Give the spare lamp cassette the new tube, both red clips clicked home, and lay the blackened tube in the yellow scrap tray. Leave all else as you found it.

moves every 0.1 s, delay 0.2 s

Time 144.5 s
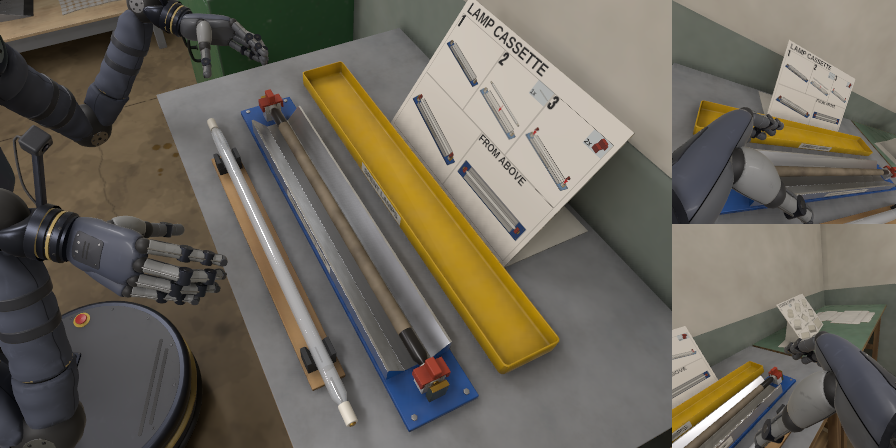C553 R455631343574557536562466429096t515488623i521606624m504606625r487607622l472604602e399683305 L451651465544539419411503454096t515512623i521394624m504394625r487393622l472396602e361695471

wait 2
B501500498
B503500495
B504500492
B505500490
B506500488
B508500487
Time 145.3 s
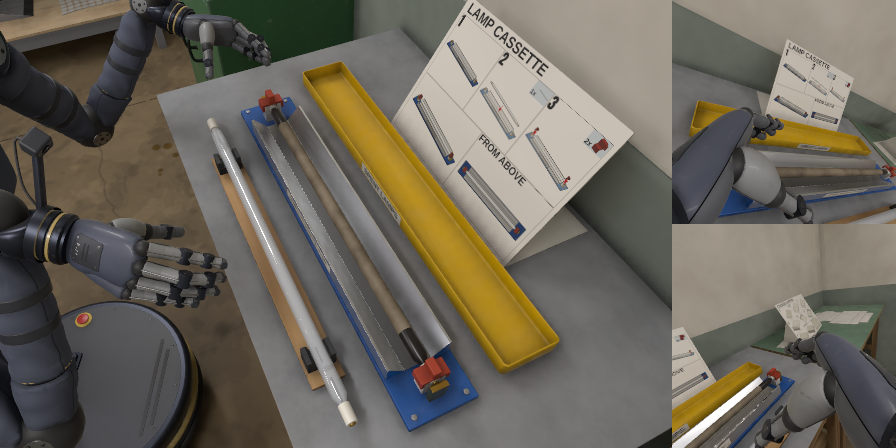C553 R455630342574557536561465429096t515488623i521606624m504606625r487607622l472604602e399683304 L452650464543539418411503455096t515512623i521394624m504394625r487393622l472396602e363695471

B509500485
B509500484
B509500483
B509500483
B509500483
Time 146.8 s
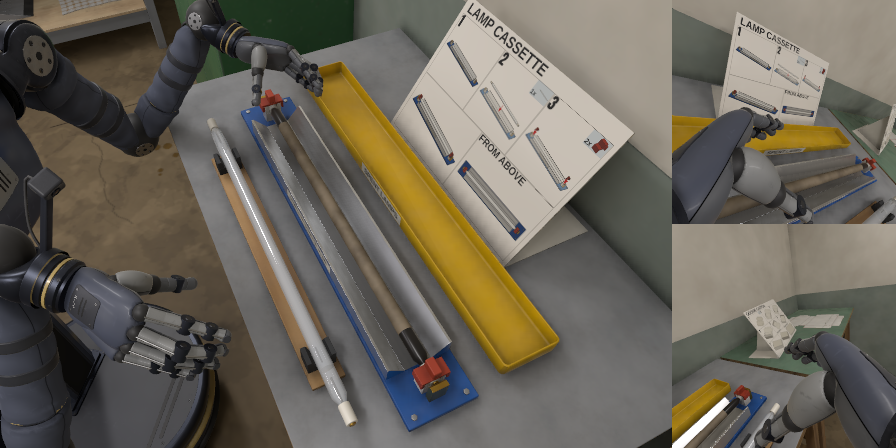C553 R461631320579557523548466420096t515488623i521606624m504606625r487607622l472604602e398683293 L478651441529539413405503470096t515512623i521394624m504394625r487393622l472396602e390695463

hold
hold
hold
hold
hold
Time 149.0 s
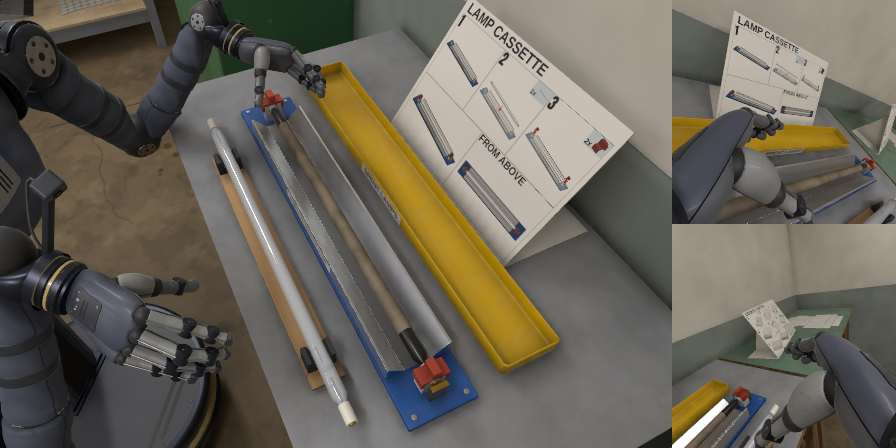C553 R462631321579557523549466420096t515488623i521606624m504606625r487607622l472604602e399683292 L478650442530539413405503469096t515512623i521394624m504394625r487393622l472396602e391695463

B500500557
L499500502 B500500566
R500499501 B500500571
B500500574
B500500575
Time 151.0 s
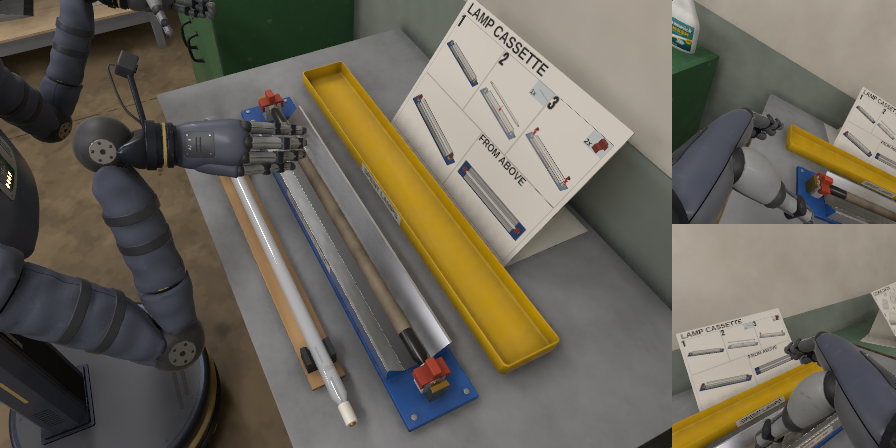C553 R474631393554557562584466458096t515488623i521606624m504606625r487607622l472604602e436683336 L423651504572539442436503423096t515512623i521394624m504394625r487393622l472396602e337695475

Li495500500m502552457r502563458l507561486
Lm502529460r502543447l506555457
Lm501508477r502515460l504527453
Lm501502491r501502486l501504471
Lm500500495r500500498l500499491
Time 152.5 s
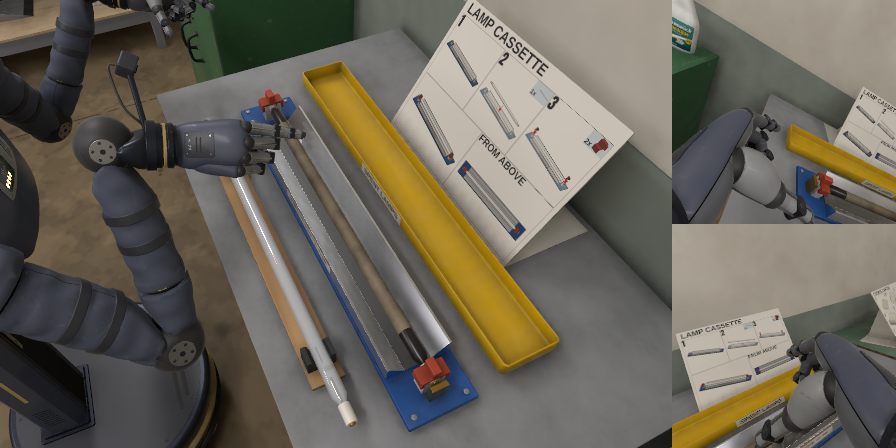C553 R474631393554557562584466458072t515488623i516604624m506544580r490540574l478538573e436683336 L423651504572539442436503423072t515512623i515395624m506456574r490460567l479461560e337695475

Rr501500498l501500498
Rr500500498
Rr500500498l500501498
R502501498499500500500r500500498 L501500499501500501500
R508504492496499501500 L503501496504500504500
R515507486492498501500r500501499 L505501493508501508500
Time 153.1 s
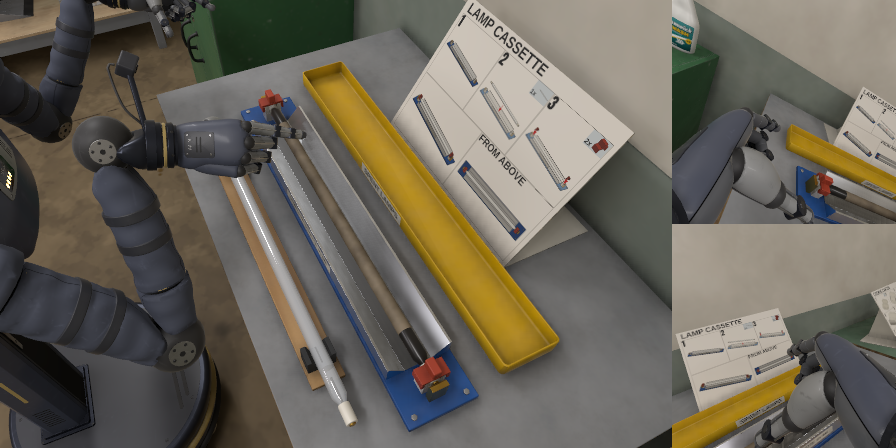C553 R474631393554557562584466458072t515488623i516605624m506544574r490539568l479539560e436683336 L423651504572539442436503423072t515512623i515395624m506456574r490460567l479461560e337695475

R521509480488497501500 L507501490511501511500
R525511476486497501500t500506502i500494502 L508502489512501512500
R527512474485497502500t500512501i500489501 L508503489513502513500
R528512474485496502500i500488501e504490465 L508503489513502513500t500494502i500512502
R528512474485496502500t500511500i500489500e503489465 L509503489513501513500t500488502i500517502
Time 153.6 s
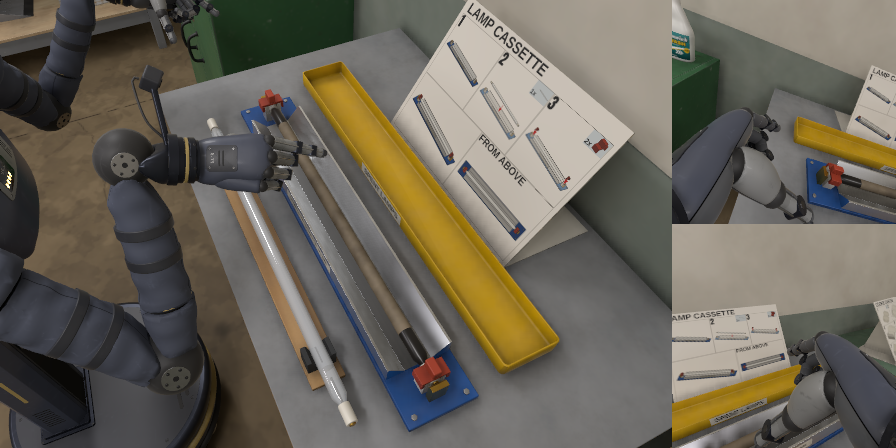C553 R482635384551568553586461468071t515489623i516604624m506544574r490540567l479539560e437682325 L425652500564557449435505425072t515512623i515395624m506456574r490460567l479461560e336691482

R527513474484497502500t500511500i500488500e501489468 L510502489513501513500t500489501i500516501
R527513475484497501500t500513500i500488500 L511502489513502514500t500489500i500511500
R526512476485497501500t500512500i500489500 L511503489513502513500t500491500i500511500
R525511476485497502500t500511500i500488500 L510503490513501513500t500490500i500512500
R524511476485496502500t500510500i500488500 L510502490513501513500t500489500i500511500
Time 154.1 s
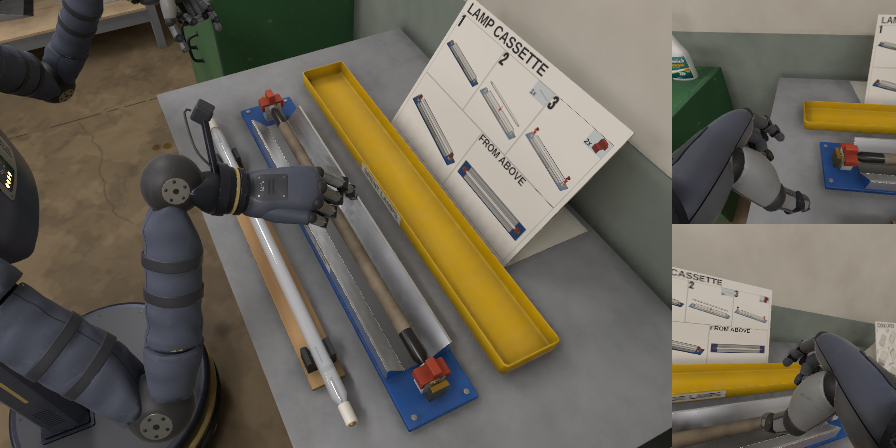C553 R497643369544583534590458486041t515508625i516584626m506544574r490540567l479539560e438676308 L430655495545582464431507428050t515500625i515413625m506456574r490460567l479461560e340680495

R524511476485496502500t500509500i500493500 L511502490513501513500t500491500i500512500e524475517
R524511476485496502500t500508500i500495500 L512502489513502513500t500491500i500506500e522469519
R525511475486495503500t500504499i500493499r500500499l500500499 L512502490513502513500t500491500i500505500e522465519
R525511474486494503500t500500499i499498500 L512503491513501513500t500490500e525466514
R525511473486494504500t500505499i500495499 L513503490513501513500t500496499i500508499r500500499e528469509
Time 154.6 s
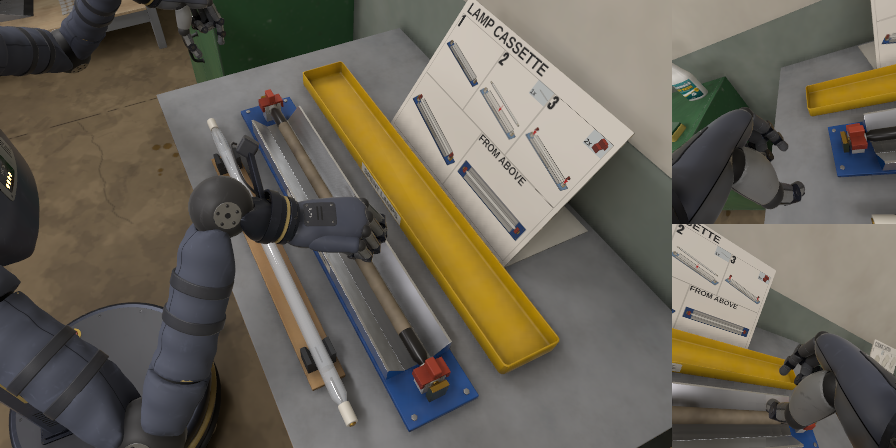C553 R509649357539591514592460502021t515522625i516571626m506543574r490540567l479539560e439669297 L434657490525596484428507431029t515486625i515429626m506456574r490460567l479461560e351667505

R525511474486494504500t501515497i502487496m500500497r500500497l500500498 L515504489513503513500i500501500e531473504
R524511474486494504500t500499501i499500500m501500500r499500500l500500501 L520505487513505511500t500495499i500504499e532479499
R523511475486494504500t500497501i499505501m500500501r500500501l500500501 L527506484513507509500t501486497i502510497m500500498r500499498l500499498e535479495
R522510475487494504500t499493502r500500502 L534506482513509507500t500497500i500498500m500500501r500499500l500499500e536478492
R521510476487494504500 L539506482513511506500i499495501m500500501r500500501l500500501e536484487
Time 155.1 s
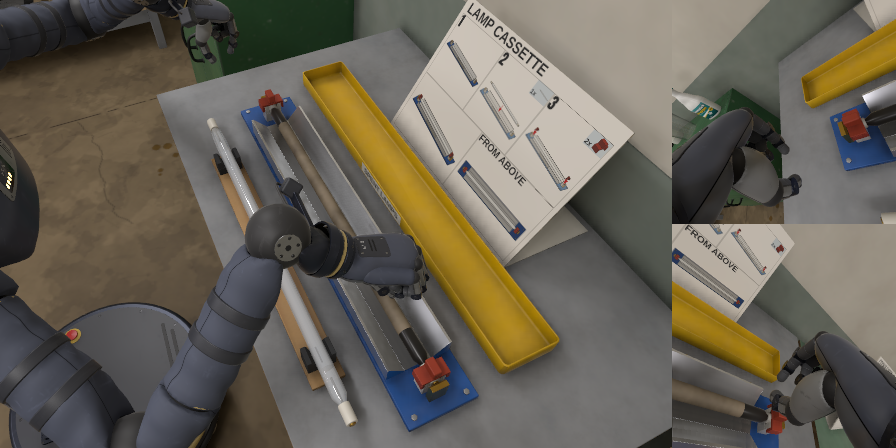C553 R523656340531595491593472524003t516533623i517559623m506543572r490540564l478539558e440661290 L442659485500599511423507437017t515477624i515434625m506456574r490460566l479461560e367651508

R520509478487494503500 L541504484512512505500l500500501
R517508481489495503500 L538503487510510504500
R512506486492496502500 L529502491508508503500
R507503491495498501500 L519501495505505502500
L508500498
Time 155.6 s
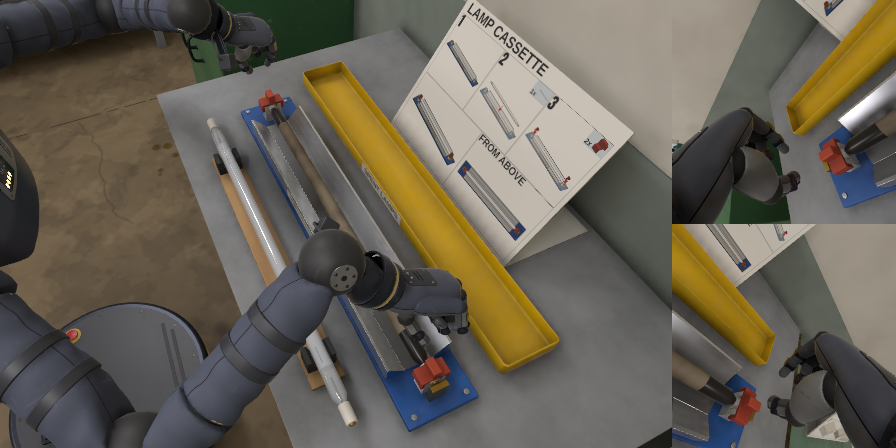C553 R534661327525593472591487539015t515526625i515567625m506544574r490540566l478539560e443655288 L462661477493593535412510454014t515474624i515433625m506456575r490460566l478461559e386643501

L502500500500501500500
hold
L499500500
hold
hold
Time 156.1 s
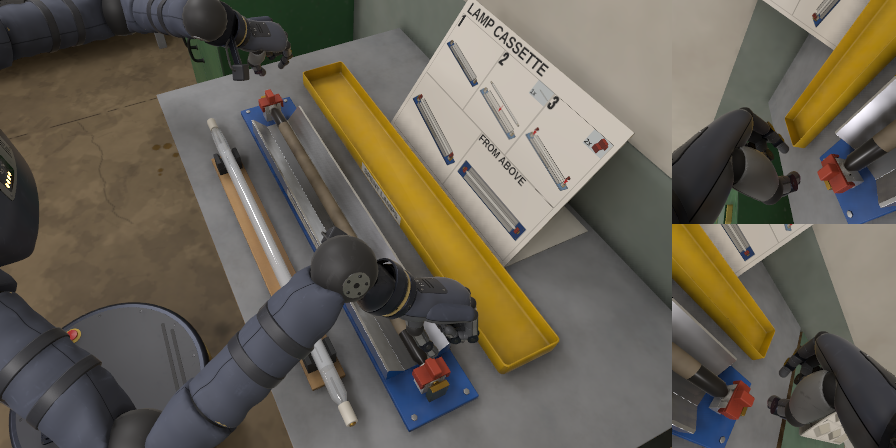C553 R535662324525591468591490541015t515526625i515567625m506544574r490540566l478539560e443654288 L467662476492592539409510459015t515474624i515432625m506456575r490460566l478461559e390642498

hold
R500499501
hold
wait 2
R497513498 L497512498
R495525495 L495525496
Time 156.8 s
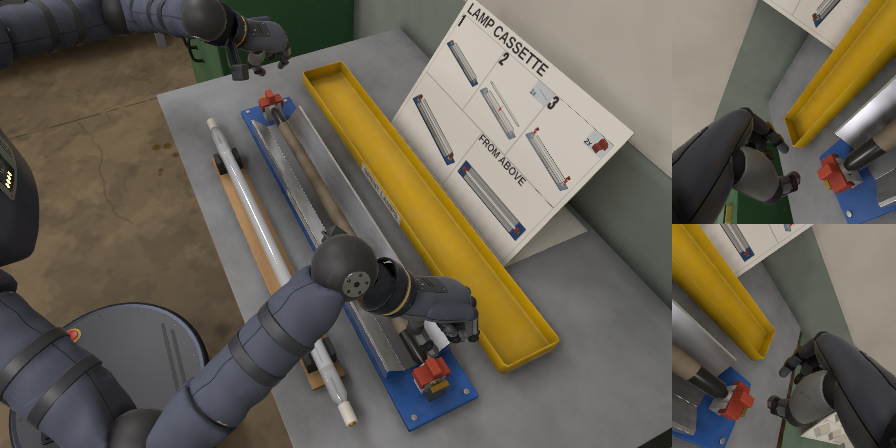C553 R535661325525591468591490541015t515526625i515567625m506544574r490540566l478539560e443654289 L467662476492592539409510459015t515474624i515432625m506456575r490460566l478461559e390642498

R494529494 L494530495
R494527495t500506500i500497500 L495527495t500497501i500504500
R496521497t500507500i500496500 L497521497t500496501i500505500
R498512498i500496500 L498513499t500496500i500505500
R499505499t500506500i500495500 L499506500t500494500i501506500
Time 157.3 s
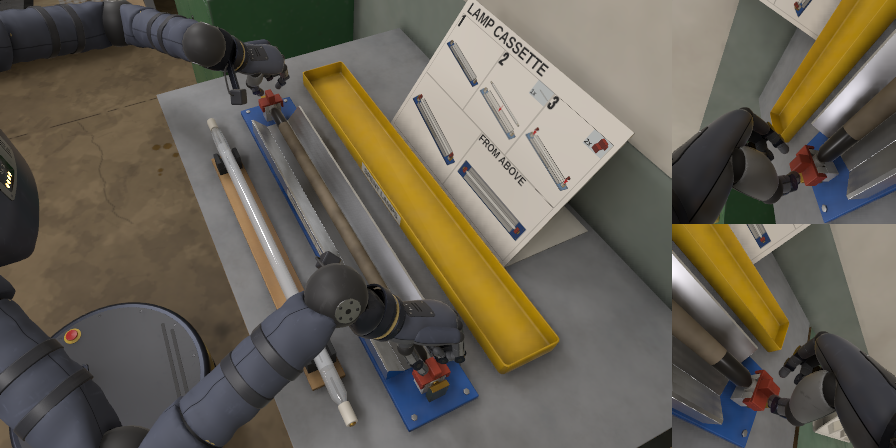C553 R533674322525591468591490541012t515528625i515566625m506544574r490540566l478539560e438658285 L464674474492592539409510459013t515473624i515434626m506456575r490460566l478461559e387648498

Rt500505500i500495500 Lt500494500i501506500
Rt500505500i500495500 Li501506500
Rt500500499i500495500 Lt500495500i500501500
Rt501507498i501495498m500500499r500500499l501500499 Lt500497499i500505499
Rt501513496i502489496m500500497r500500497l501500497 Lt500491497i501511496m500500498r500500498l501500499
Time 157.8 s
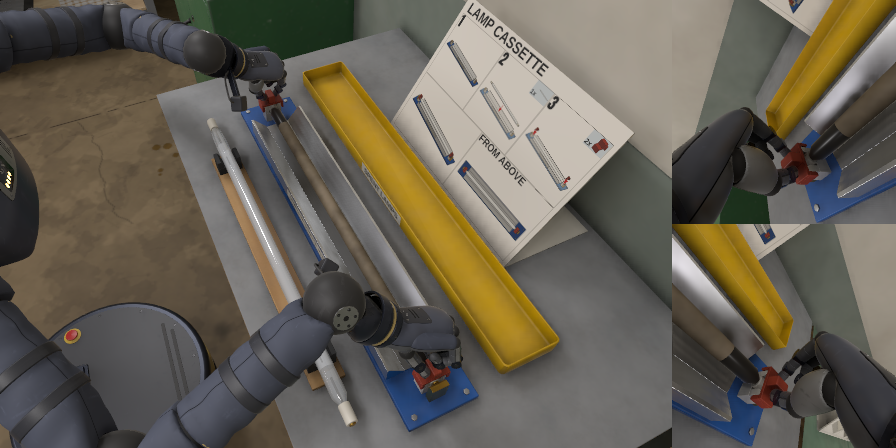C553 R533676322525591468591490541003t515535625i515561626m506543574r490540566l478539560e437659284 L464676474492592539409510459003t515467625i516440626m506456575r490460566l478461559e386650498

Rt502518494i503485494 Lt501486495i502517494m500500497r500500497l501500497
R500500501m500500497r500500497 Lt501484494i503518493m500500497
R500499501m500500497r500500497l501500497 L500499500t502484494m500500497r500500497
R500495501m500500497r500500497 L500495500m500500497r500500497l500500498
R500490501m500500497r500500497 L499489500m500500497l500500498e502493502
R500481501m500500497r500500497l500500498 L499481500m500500497r500500497l500499498e503489503
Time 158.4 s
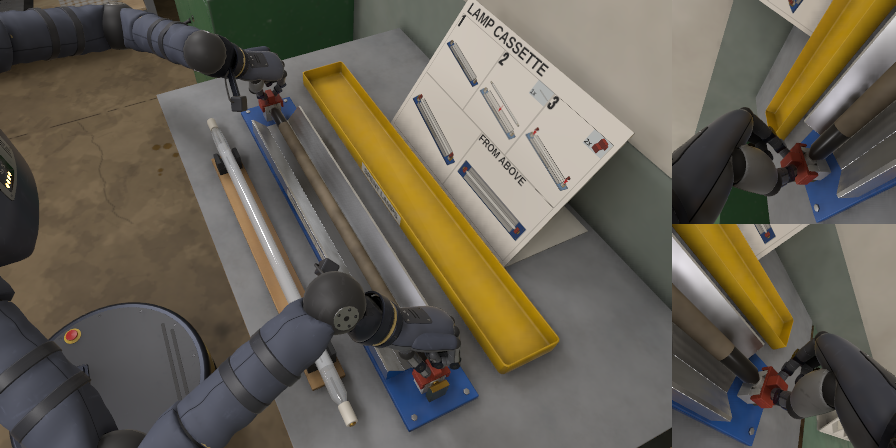C553 R533676322525591468591490541001t515536624i516559625m506544571r490540562l479539556e437659284 L464676474492592539409510459001t515465624i516441626m506456571r490460563l479460557e386650498

R499477501 L498479501
R500486500m500500497r500501497l500501498 L500487501i503516494m500500497r500500497l500499498
R500496499 L501495499
Rm500500497l500501499 L501500499
Lt501485495m500500497r500499498l500499498
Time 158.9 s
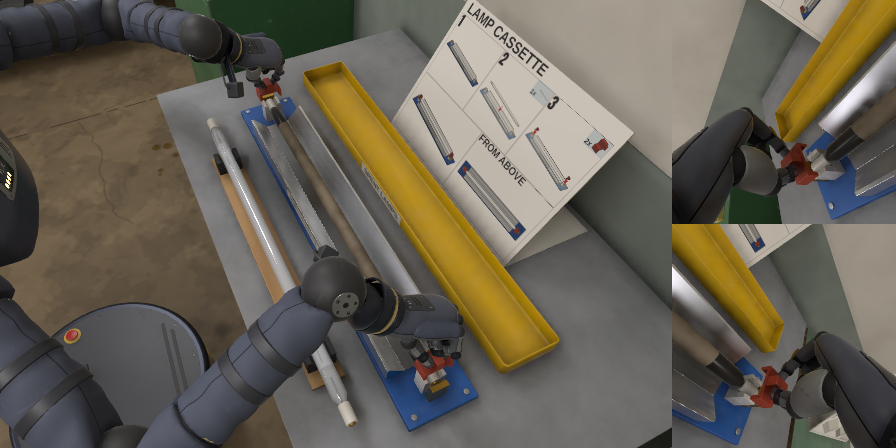C553 R533669323525591468591489541001t515536624i517559625m506544566r491540558l479539553e439657285 L464669474493592539409510459001t515465624i516442626m506456567r490460559l479459554e388646498

Rm500501498r499501499l500501499
hold
Lm500499499r499498499
Rr500502499l500501499 L500500501
hold
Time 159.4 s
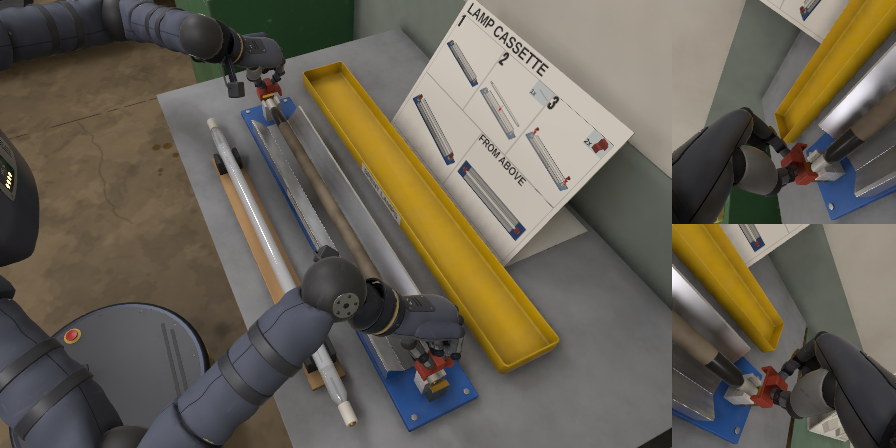C553 R533669322525591468591490541002t515536624i517559625m506545563r490541556l479541551e439657285 L464669474492592539409510459001t515465624i516442626m507456564r490459557l478458551e388646498

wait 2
R505500488 L493500511
R510501473 L485501524
R513503461 L479504535
R514508457 L476509539
R512521467 L481522530e465504516
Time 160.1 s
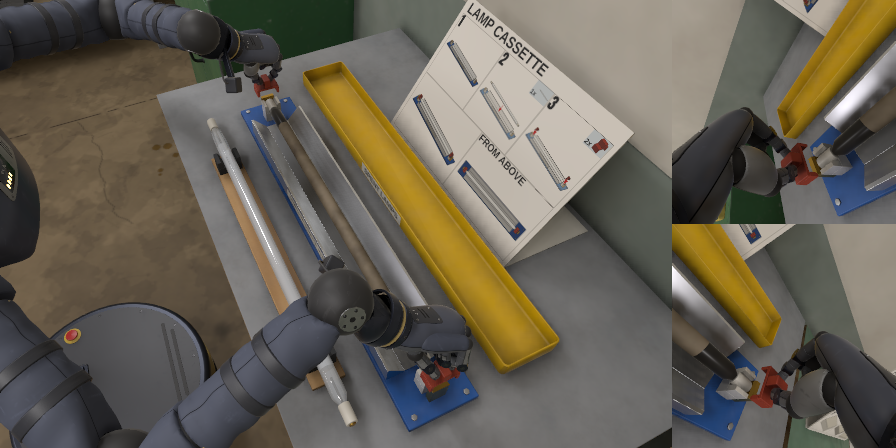C553 R534669318525592468591490541002t515536624i517559625m506545563r490543556l478542550e438656283 L462669477492592539409510459002t515465624i516442626m507455563r490458556l478458551e383646501

R507533481 L490534517e475507509
R504534492 L497534508
R501526498 L499525503
R499517500 L499517500
R499511500 L499511500
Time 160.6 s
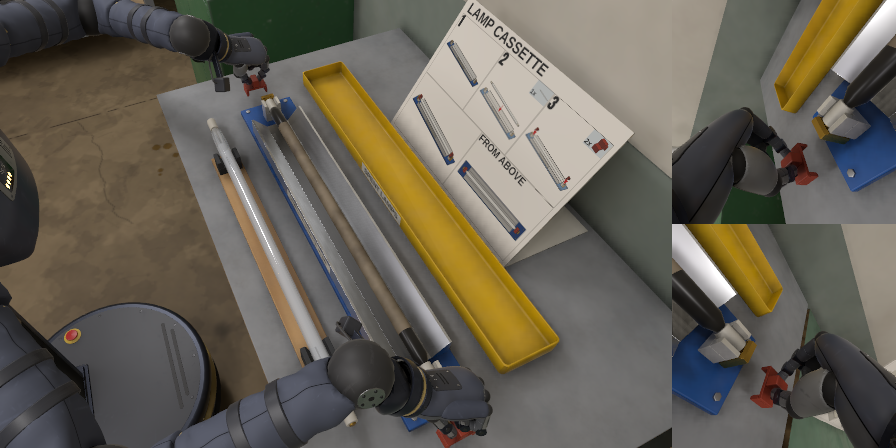C553 R539680302524592468591490541002t515536624i517559625m506545563r490543556l478542550e434657279 L454680492492592539409510459002t515465624i516442626m507455563r490458556l478458551e368649508

R500506500 L500506499
hold
hold
hold
R500500500t501508498i500492498 L500500500t501492498i501508497
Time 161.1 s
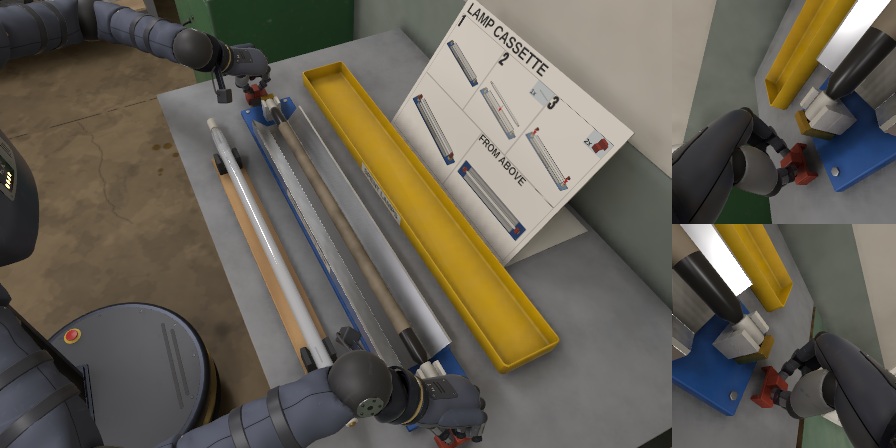C553 R540687302525591468591490541001t515536624i517559625m506545563r490543556l478542550e433659280 L454687492492592539409510459002t515465624i516442626m507455563r490458556l478458551e368651508

R500499500t501500500i500499500 Lt501500500i500501500
Rt500498500i500501500 Lt500502500i500499500
Rt500497500i500502500 L500499500t500503500i500497500
R500498500t500497500i500504500 L500498500t500503500i500496500
R500495500t500492500i500508500m500500502r500499502l500499501 L500495500t500507500i499492500m500500502r500501502l500501501
R500485500i499506500m500500504r500497503l501498505 L500486500m500501506r500503503l500500503
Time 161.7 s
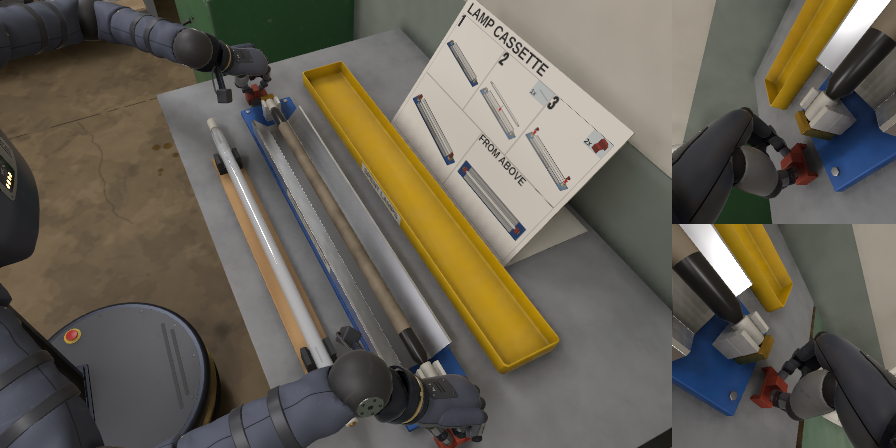C553 R540686302525592468591490541005t515533625i516561626m506545563r490543556l478542550e433659279 L454687492492592539409510459005t515468624i516440626m507455563r490458556l478458551e367651508

R499476501i499503500m500499504r500498506l500498504 L501476499500500499500m500501504r500501506l500501504
R496469508501500500500m500500506r500499504l501498506 L504468492500500498500m500501507r500501504
R492467518503499499500t500497500i500502500m500501504 L508467483500501497500t501502500i500498499r500500503l501502505
R486477530507499496500t500496500i500503500m500499506r500500502l501500504 L513477471499501493500t501504500i500497499m500500505r500500502l501502503
R481489538510499494500r500500502l500500502 L518489461498501489500r500500502l501501503e523504487
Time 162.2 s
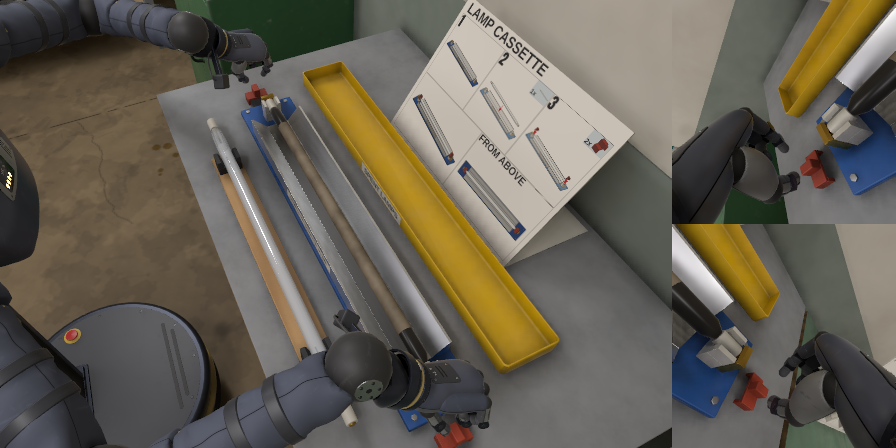C553 R539675305525592469591489541016t515526625i515568626m506544569r490541561l479539556e435656279 L455675490495592539409512459015t515474624i515431626m507456570r490460561l478459555e370649508

R479497543511499494500m500499504r500500502l500500502 L520496456498501488500t500502500m500500502r500500502e524507484
R479499544510498494500r500500502 L520498455499502488500r500500502l500500502
R479502541509498495500r500500502 L518502457499502490500r500500502l500500501
R479504535507499496500r500500502 L514504462498501492500
R482506525504500498500 L507506471499500495500
